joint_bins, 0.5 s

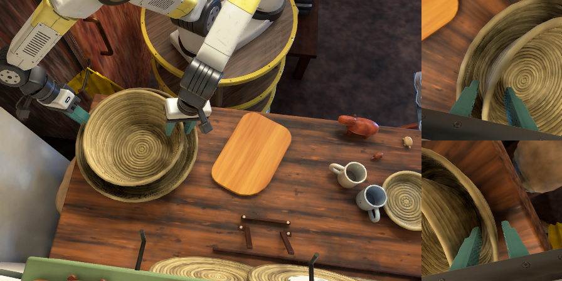R joints 68 22 -36 103 36 73 -59, 140 -603 71, 40 22 -89, -78 -43 -46, 36. L joints -53 41 12 84 1 53 37, 334 -413 107, -13 -26 -96, -41 -86 29, 44. Camera 694 -569 1022, -28 21 -93, 61 79 0

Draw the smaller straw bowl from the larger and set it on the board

128 128 128 127 128 128 129 0 128 129 128 127 128 129 128 9
